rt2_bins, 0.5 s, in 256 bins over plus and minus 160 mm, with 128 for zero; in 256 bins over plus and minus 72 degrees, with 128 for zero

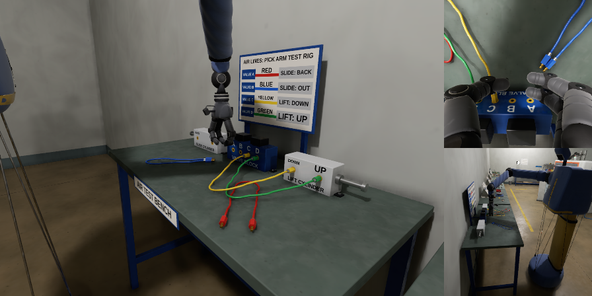R 817 -247 91, 0 -5 -100, 14 99 -5, 30, tips 0 -27 159, 15 25 160, -15 26 160. Base. Camera 200 -1027 336, 60 76 -25, 79 -62 0

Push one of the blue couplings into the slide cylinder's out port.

0 103 229 121 138 127 98 205 128 128 128 128 128 128 128 128 128 128 128 128
